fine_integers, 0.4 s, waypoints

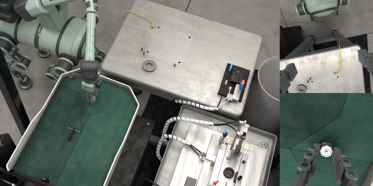R 511 -464 -24, 0 0 -100, 0 100 0, 26. L 407 -9 269, 0 0 -100, 0 100 0, 116. Camera 956 -1271 1610, -13 48 -87, 94 35 5
51089,-46352,-2354,35,31414,-23,2644,40730,-934,26877,0,-31413,11,11598

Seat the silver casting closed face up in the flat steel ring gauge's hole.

53085,-43924,4840,-1083,31378,-54,28,40732,-960,26906,-4,-31416,3,11600
